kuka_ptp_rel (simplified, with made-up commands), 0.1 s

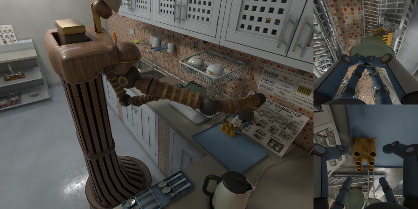R joints 51 75 -91 51 101 -81 -140, 790 -476 104, -2 38 -93, -74 62 27, 121, tips 0 -70 179, 70 0 179, 0 71 179, -70 0 178. L joints 0 16 -60 114 -53 -89 96, 645 -83 230, 93 19 -30, -10 -67 -74, 6, tips 0 13 178, 11 0 178, -1 -13 178, -11 -1 178. Torso joints 406. Base. Camera -269 -1111 980, 44 72 -54, 85 -52 0

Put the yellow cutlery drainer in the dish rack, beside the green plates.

R: PTP_REL {A1 -0.37, A2 -0.67, A3 0.07, A4 -0.87, A5 -0.39, A6 0.38, A7 -0.60}
L: PTP_REL {A1 0.25, A2 1.16, A3 1.08, A4 -1.52, A5 1.82, A6 1.73, A7 0.21}
L: GRIP(0.0)
L: SET_middle({middle_x 0.5, middle_y -1.0, middle_z 0.5})
